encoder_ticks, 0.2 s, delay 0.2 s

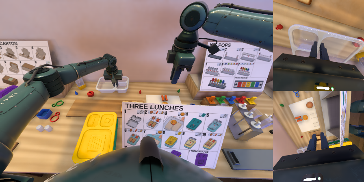R joints 105 32 -90 97 104 -96 154, 456 -111 319, 0 0 -100, -100 -4 0, 15. L joints 78 23 -90 51 78 -72 -143, 641 208 100, 17 2 -98, -11 99 0, 10. Torso joints 446. Base. Head 6 45. Camera 111 8 577, 71 7 -70, 10 -100 0
3241,2409,1020,3148,3226,958,3795,15,2936,2305,1029,2628,2937,1234,416,10,446,0,0,2048,2112,2555

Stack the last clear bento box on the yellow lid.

3242,2409,1021,3147,3226,958,3795,15,2990,2434,1049,2937,2965,1054,870,0,446,0,0,2048,2112,2556
